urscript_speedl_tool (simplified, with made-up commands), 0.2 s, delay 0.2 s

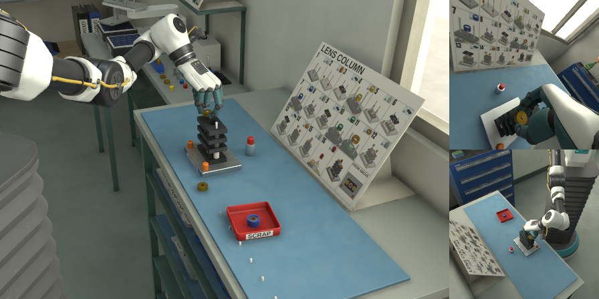R -38 582 1186, 0 100 -1, 82 -1 -58, 20, tips 14 27 125, 25 62 126, 6 63 125, -10 43 56, -22 42 51. Base. Camera 1593, 1 51 86, 100 -1 0

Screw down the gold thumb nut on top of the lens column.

speedl(in_tool([0.001, 0.000, -0.003, 0.02, 0.02, -1.95]), a=5)
rq_move(156)
set_thumb([0.003, -0.019, 0.001])
set_index([0.000, 0.029, 0.000])
set_middle([0.000, 0.031, 0.001])
set_ring([0.002, 0.002, 0.016])
set_little([-0.002, -0.005, 0.005])
set_base([0.000, 0.000, 0.00])
